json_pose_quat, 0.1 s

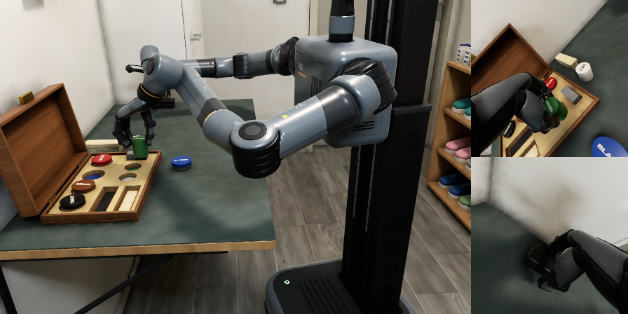R 523 -662 834, 0 0 -100, -27 -96 0, 54, tips 17 12 124, 27 82 125, 6 82 125, -16 82 121. L 593 -63 896, -1 0 -100, -89 45 1, 36, tips 17 -21 124, 26 -74 125, 6 -73 124, -14 -68 121. Base. Camera 535 991 1296, -18 -89 -41, -98 21 -4
{"right": {"position": [0.523, -0.662, 0.834], "rotation": [0.001, 0.991, -0.135, 0.000], "gripper": 0.054, "thumb": [0.017, 0.012, 0.124], "index": [0.027, 0.082, 0.125], "middle": [0.006, 0.082, 0.125], "ring": [-0.016, 0.082, 0.121]}, "left": {"position": [0.593, -0.063, 0.896], "rotation": [0.003, 0.525, -0.851, -0.003], "gripper": 0.036, "thumb": [0.017, -0.021, 0.124], "index": [0.026, -0.074, 0.125], "middle": [0.006, -0.073, 0.124], "ring": [-0.014, -0.068, 0.121]}, "base": [0.000, 0.000, 0.000]}

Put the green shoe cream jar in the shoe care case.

{"right": {"position": [0.522, -0.662, 0.835], "index": [0.027, 0.081, 0.125], "middle": [0.006, 0.081, 0.124]}, "left": {"position": [0.615, -0.066, 0.887], "rotation": [0.000, 0.526, -0.851, 0.000], "gripper": 0.021, "thumb": [0.018, -0.031, 0.122], "index": [0.025, -0.067, 0.124], "middle": [0.006, -0.071, 0.124], "ring": [-0.015, -0.068, 0.121]}}
